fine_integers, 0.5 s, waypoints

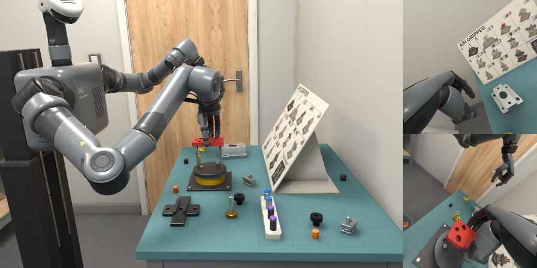R 504 -31 151, 1 -1 -100, -1 100 -1, 46, tips 17 13 124, 26 76 125, 6 76 125, -15 76 121. L 515 289 224, 1 0 -100, -98 -17 -1, 8, tips 17 -29 124, 25 -64 125, 6 -43 75, -13 -40 67. Base. Camera 596 -1046 467, -10 95 -28, 99 9 -6
50357,-3095,15069,-85,31329,-135,4617,1663,1310,12372,2615,7566,12470,560,7588,12482,-1517,7587,12097,51528,28882,22401,-24026,20135,-80,837,1673,-2875,12394,2503,-6380,12483,560,-4345,7493,-1312,-4031,6651,0,0,0

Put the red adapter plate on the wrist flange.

50330,-2956,14104,-84,31247,-97,3119,1817,4102,11783,2521,6024,12178,560,6658,12262,-1517,7197,12032,51509,28904,22410,-24024,20133,-85,836,1682,-2875,12399,2488,-6327,12481,560,-4352,7426,-1315,-4031,6661,0,0,-1
